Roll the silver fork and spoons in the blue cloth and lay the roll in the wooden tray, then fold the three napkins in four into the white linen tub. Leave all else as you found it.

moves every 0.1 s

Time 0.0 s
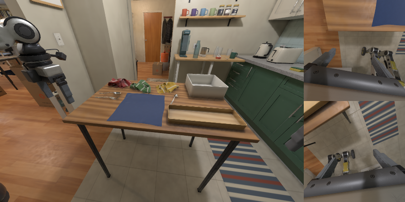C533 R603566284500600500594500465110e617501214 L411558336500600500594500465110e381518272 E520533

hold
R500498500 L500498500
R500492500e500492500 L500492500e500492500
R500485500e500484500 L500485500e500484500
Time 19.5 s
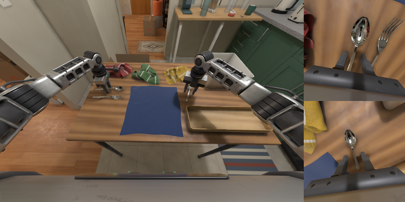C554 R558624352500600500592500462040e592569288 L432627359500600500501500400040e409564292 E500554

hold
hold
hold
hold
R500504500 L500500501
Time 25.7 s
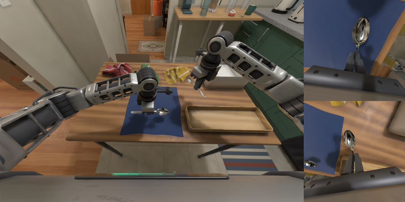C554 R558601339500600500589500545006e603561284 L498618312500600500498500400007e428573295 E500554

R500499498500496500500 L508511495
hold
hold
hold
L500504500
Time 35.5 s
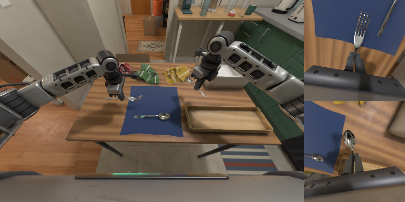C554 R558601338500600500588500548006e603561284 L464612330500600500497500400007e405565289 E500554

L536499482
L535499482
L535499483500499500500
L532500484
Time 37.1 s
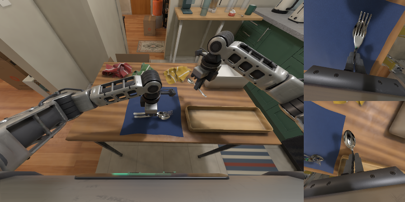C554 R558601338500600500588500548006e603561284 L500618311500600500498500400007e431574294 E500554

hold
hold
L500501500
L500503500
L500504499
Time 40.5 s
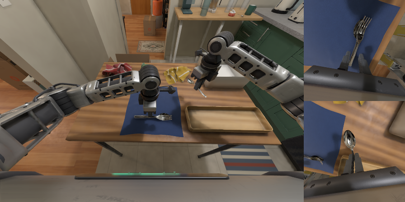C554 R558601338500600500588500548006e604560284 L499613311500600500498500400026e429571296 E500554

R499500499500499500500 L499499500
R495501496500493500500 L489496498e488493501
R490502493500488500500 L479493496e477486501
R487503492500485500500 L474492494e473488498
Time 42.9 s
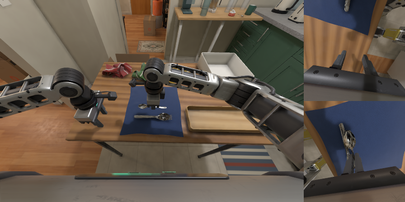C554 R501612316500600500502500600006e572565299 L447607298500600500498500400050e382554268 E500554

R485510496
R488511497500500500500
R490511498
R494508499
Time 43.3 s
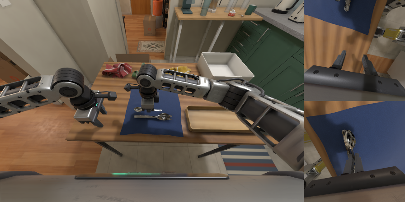C554 R496616315500600499502501600006e567568299 L447607298500600500498500400050e382554268 E500554

hold
hold
hold
R500501500
R499503499
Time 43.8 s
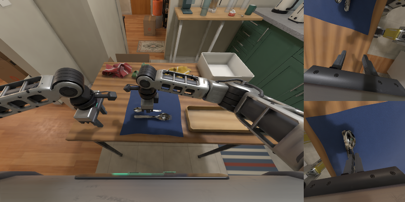C554 R496617315499600500502500600006e566568298 L447607298500600500498500400050e382554268 E500554

R498504499
R498504500
R498505500
R498505499
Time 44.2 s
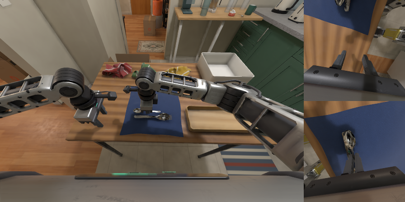C554 R495619315500600500502500600006e566569298 L447607298500600500498500400050e382554268 E500554

R498505499
R498505499
R498505500
R498504500
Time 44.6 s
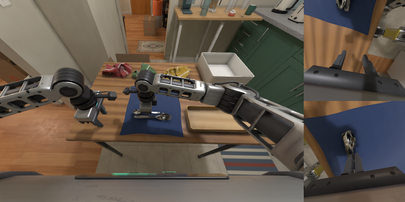C554 R494621315500600500502500600006e565570298 L447607298500600500498500400050e382554268 E500554

R498504500
R498505499
R499504499
hold
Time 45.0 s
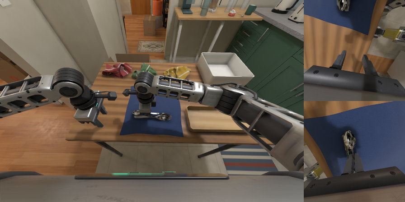C554 R494623314499600500502500600006e564571297 L447607298500600500498500400050e382554268 E500554

hold
R500500500500500500514
R500500500500500500503
hold
R500500500500500500504
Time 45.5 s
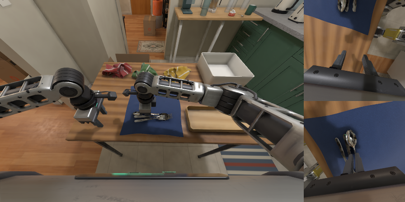C554 R494623314499600500502500600007e564571297 L447607298500600500498500400050e382554268 E500554

hold
hold
R500500500500500500507
hold
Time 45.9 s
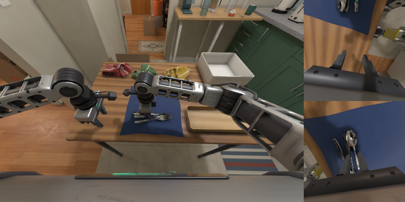C554 R494623314500600500502500600022e564571297 L447607298500600500498500400050e382554268 E500554

R500499500
R500497500
R500494500
R501489500
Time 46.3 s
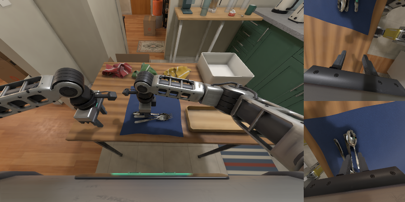C554 R494622314499600500502500600022e564570298 L447607298500600500498500400050e382554268 E500554

R501484500
R501481501
R501481500
R501487500
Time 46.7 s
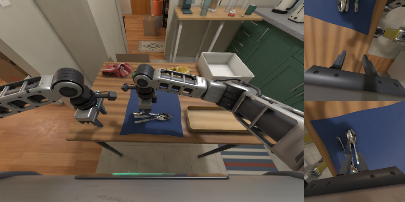C554 R494614314499600500502500600022e565567299 L447607298500600500498500400050e382554268 E500554

hold
hold
hold
R511499493500500500506 L512502498
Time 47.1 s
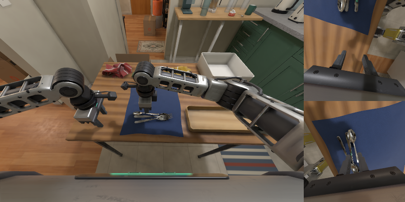C554 R495613314499600500502500600022e565567299 L448607298500600500498500400050e382554268 E500554

R522498486500500500512 L524505496
R527498484 L529506495
R525498484500500500506 L527506495
R522499484 L525506496
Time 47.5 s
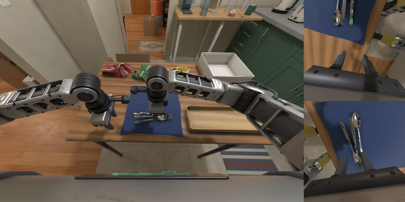C554 R506612307499600500502500600040e575568296 L460609296500600500498500400050e389560276 E500554

R520500485500500499503 L524507496
R519501485 L524507496
R517502485 L522507496
R515503484 L521507496
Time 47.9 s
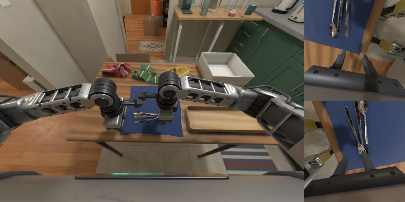C554 R513612301500600500502500600043e583569293 L469612294500600500498500400050e398566282 E500554

R514504485499500500505 L520506496
R514506485 L519507496
R512507485500500500500 L518508496
R510508485 L517507497
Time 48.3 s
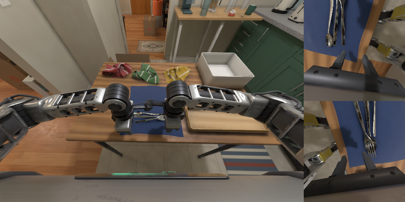C554 R519615294500600500502500600048e590570289 L478615292500600500498500400050e406570285 E500554

R509508486 L515507497
R505506491 L509504498
R501502497500500500505
L500500500
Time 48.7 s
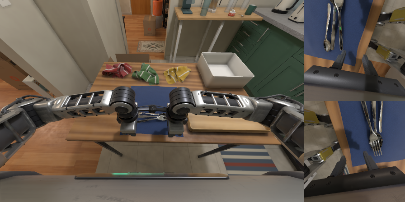C554 R521617291500600500502500600053e592571286 L481617292500600500498500400050e410572287 E500554

R500500500500500500497
hold
hold
hold
R509507500500500500495 L490507501501500500495
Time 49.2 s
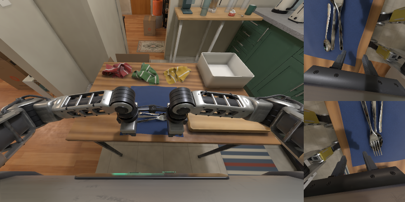C554 R521617291500600500502500600050e592571286 L481617292500600500498500400050e410572287 E500554

R518513499501500500500 L482514502
R518514498502500500495 L482515502501500500495
R512512499 L488513501501500500500
R506511500501500499500 L494510501
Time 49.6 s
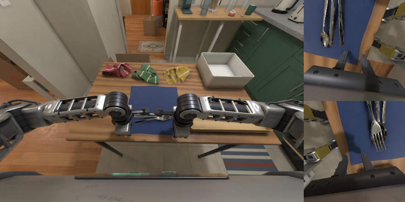C554 R527622290500600502502498600040e599571281 L474623292500600502498502400040e403572282 E500554

R502509500 L498508500501500500500e498498499
R500507500 L499507500
R500505500 L500505501
L500503500
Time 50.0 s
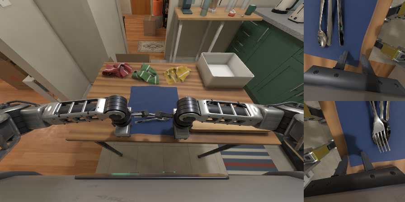C554 R528626290501600502502498600040e599572280 L474626293500600503498503400040e402572281 E500554

hold
R500500500
hold
hold
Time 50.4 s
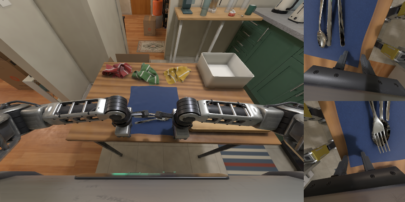C554 R528626290501600502502497600040e599572280 L474626293500600503498503400040e402572281 E500554

hold
R500501500 L500501500
R500502500 L500502500
L500503500
R500501500 L500503500
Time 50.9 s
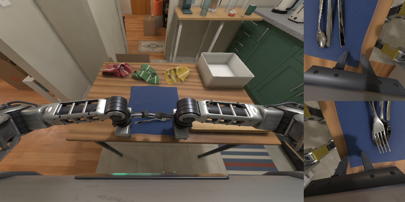C554 R528626290501600502502497600040e599572280 L474627293500600503498503400040e402572281 E500554

R500501500
R500501500500500500495 L500502500500500500495
R500502500
hold
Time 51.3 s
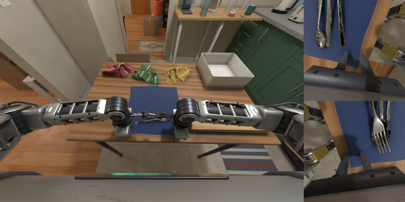C554 R528627290500600503502497600035e599572280 L474627292500600502498502400035e402572281 E500554

hold
R500502500500500500495 L500502501500500500493
hold
hold
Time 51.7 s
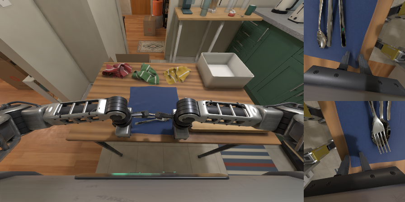C554 R528627290501600502502498600030e599572280 L474627293500600503498503400028e402572281 E500554

R500502501
R500502501500500500495 L500502500500500500496
hold
L500502500
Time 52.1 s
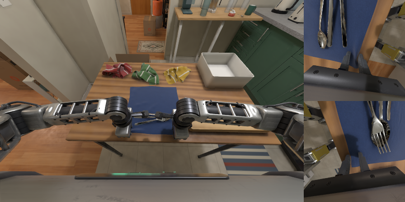C554 R528627290501600502502498600025e599572280 L474627293500600503498503400024e402572281 E500554

hold
R500502501500500501494 L500502500500500500495
hold
L500503499
hold
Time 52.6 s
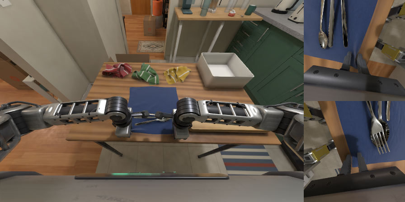C554 R528627290500600502502498600019e599572280 L474627293500600503498503400019e402572281 E500554

R501502501500500500495 L500503499499500500495
hold
hold
L500502499
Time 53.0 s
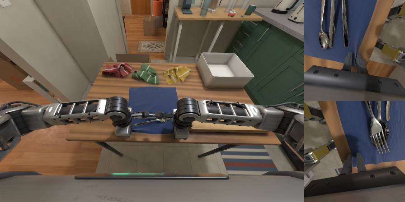C554 R528627290500600502502498600015e599572280 L474627293500600503498503400014e402572281 E500554

R500502501501500500495 L500502499499500500495
hold
hold
hold
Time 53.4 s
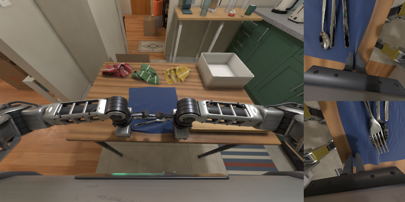C554 R528627290500600503502497600009e599572280 L474627293500600503498503400009e402572281 E500554

R501503500500500500497 L500503500499500500497
hold
R500502500500500500505 L499503500500500500504
hold
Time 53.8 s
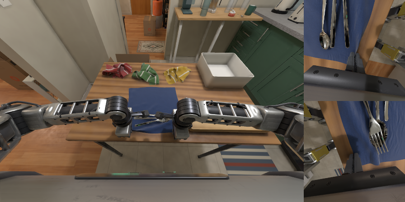C554 R528627290500600503501497600003e599572280 L474627293500600503498503400005e402572281 E500554

R501502500499500500495 L500503500500500501495
hold
R500503501
hold
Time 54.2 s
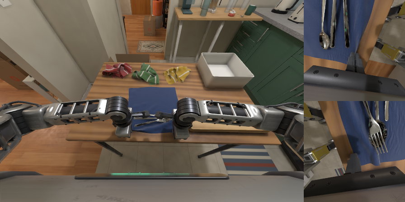C554 R528627291500600502501498600000e599572280 L474627293500600503498503400002e403572281 E500554

L499502500
R500502500
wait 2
R500496501
R501493501
R501492502
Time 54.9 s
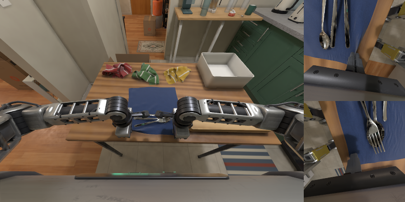C554 R528625291500600502501498600000e599572280 L474627293500600503498503400002e402572281 E500554

R501494502500500500514
R501496505500500499512
R502499507500500499518
R503500509
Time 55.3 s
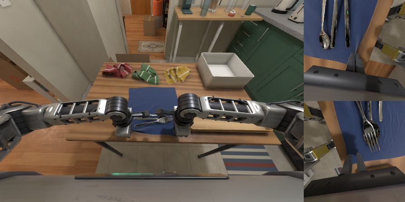C554 R528623292501600502501498600025e599571281 L474627293500600503498503400002e402572281 E500554

R503500509499501500511
R502500508
R502501506499500500500
R501501503
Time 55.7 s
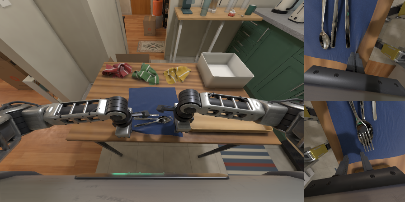C554 R530624296501600501502499600036e600570281 L474627293500600503498503400002e402572281 E500554

R500502501
R500503501
R500505500
R500506500
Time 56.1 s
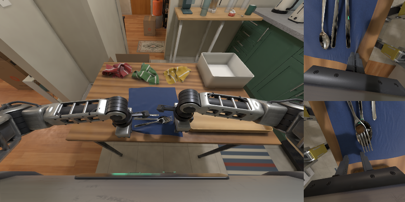C554 R530625296501600501502499600036e600570281 L474627293500600503498503400002e402572281 E500554

R500506500
R500504500
R500502500
hold
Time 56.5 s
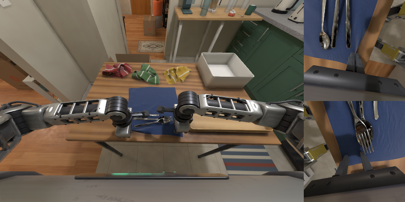C554 R530627296501600500502499600036e600571281 L474627293500600503498503400002e402572281 E500554

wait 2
R500501500
R500502500
R500503500
R500504500
hold
R500503500500500500495
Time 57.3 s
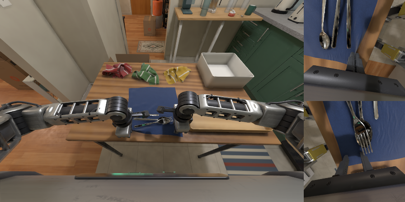C554 R530627296500600500502500600036e600571281 L474627293500600503498503400002e402572281 E500554

hold
hold
hold
R500503501500500500495
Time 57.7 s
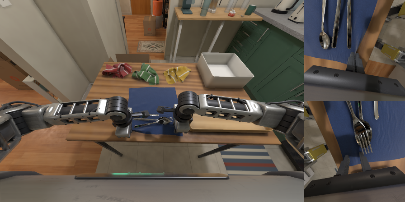C554 R530627296500600500502500600026e600571281 L474627293500600503498503400002e402572281 E500554

hold
R500503501501500500495
hold
R501503500500500500495
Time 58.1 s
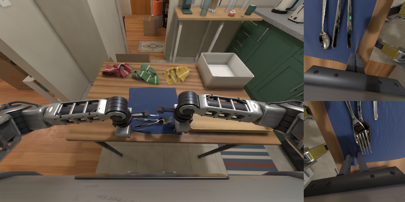C554 R530627296500600500502500600017e600571281 L474627293500600503498503400002e402572281 E500554

hold
R501503500500501499496
hold
R500503501500500500497
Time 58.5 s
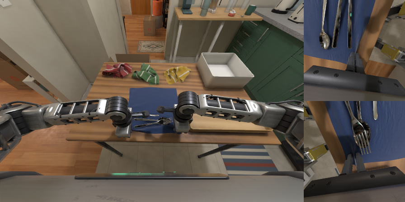C554 R530627296501600500502500600010e600571281 L474627293500600503498503400002e402572281 E500554

hold
hold
hold
hold
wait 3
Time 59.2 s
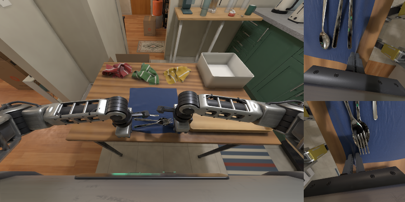C554 R530627296500600500502500600009e600571281 L474627293500600503498503400002e402572281 E500554

hold
hold
hold
hold
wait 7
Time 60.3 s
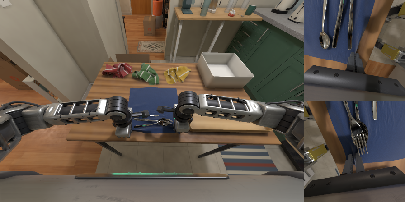C554 R530627296500600500502500600009e600571281 L474627293500600503498503400002e402572281 E500554

hold
hold
hold
hold
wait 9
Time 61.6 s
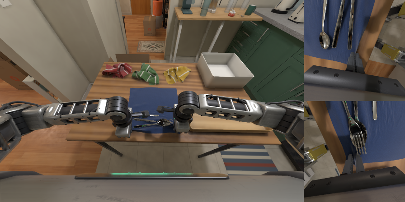C554 R530627296500600500502500600009e600571281 L474627293500600503498503400002e402572281 E500554

hold
hold
hold
hold
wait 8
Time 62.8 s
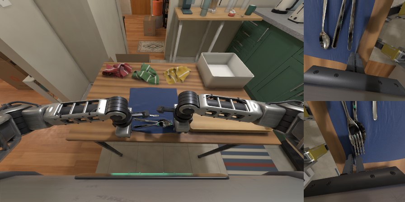C554 R530627296500600500502500600009e600571281 L474627293500600503498503400002e402572281 E500554

hold
hold
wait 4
R501503500501500500497
hold
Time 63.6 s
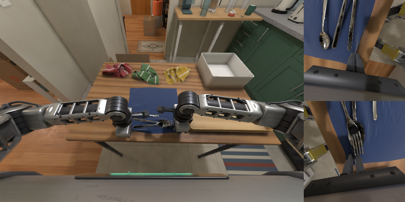C554 R530627296500600500502500600004e600571280 L474627293500600503498503400002e402572281 E500554

hold
R501503501500500499504
R501504501500500499495
hold
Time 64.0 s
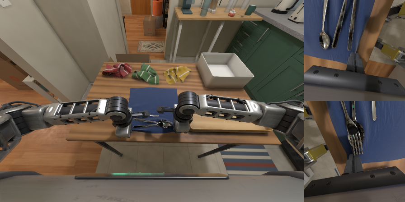C554 R530627296500600501502499600002e600571281 L474627293500600503498503400002e402572281 E500554

R501503500
hold
hold
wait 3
R501502499498500500500 L499501500498500500500
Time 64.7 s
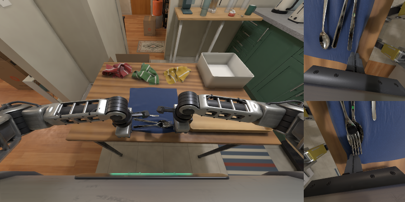C554 R530627296500600500502500600002e600571280 L474627293500600503498503400002e402572281 E500554

R502500499497500500500 L499499500496500500500
R502498499497500500500 L498497501496500500500
R502497499497500500500 L499496501496500500500
R502496499497500500500 L499496501496500500500
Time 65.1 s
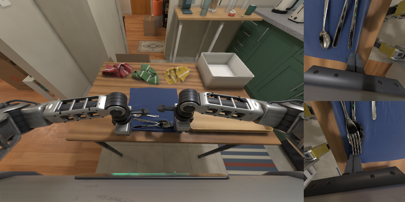C554 R530626295500600496502504600002e600570280 L473626293500600496498496400002e402571282 E500554

R502496499497500500500 L499496501496500500500
R501496499497500500500 L498496501496500500500
R501496499496500499500 L498496501496500501500
R501496499495500499500 L499496502495500501500
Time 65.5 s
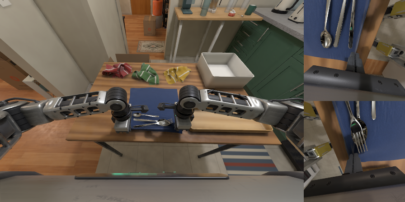C554 R530624295500600491502509600002e600569281 L473624293500600491498491400002e403571283 E500554

R501496499494500500500 L500496502494500500500
R501496500494500500500 L499496502494500500500
R501495500494500500500 L499496502494500501500
R501496500494500499500 L499495503494500501500
